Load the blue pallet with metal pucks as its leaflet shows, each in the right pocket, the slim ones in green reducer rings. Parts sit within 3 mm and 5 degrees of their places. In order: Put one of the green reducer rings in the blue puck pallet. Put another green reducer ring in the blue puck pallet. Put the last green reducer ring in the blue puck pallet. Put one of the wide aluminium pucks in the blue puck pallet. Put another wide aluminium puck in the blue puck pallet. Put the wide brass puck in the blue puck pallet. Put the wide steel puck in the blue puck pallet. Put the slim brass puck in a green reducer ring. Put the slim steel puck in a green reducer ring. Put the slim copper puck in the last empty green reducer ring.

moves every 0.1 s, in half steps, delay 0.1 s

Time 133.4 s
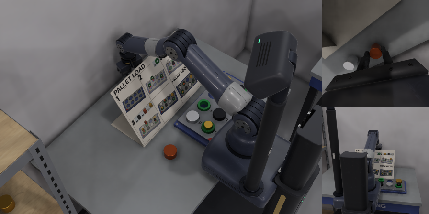C554 R458893576503600496418500443036e512790532

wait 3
R500486500
R500472500
R502454502
R504438500
R502422500
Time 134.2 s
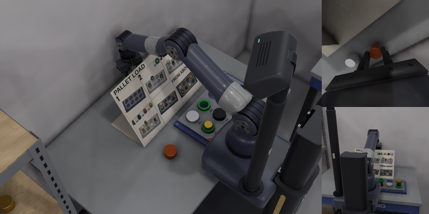C554 R458888577503600496418500443035e513788532

R502412500
R502408500
R502408500
R502404498500502500500
R502404496
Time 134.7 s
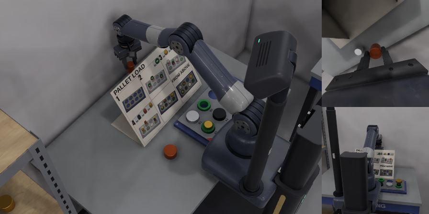C554 R458865577503600496418500443035e518778528

R502404498
R502404498
R502404498
R504406498
R512406495500502500500
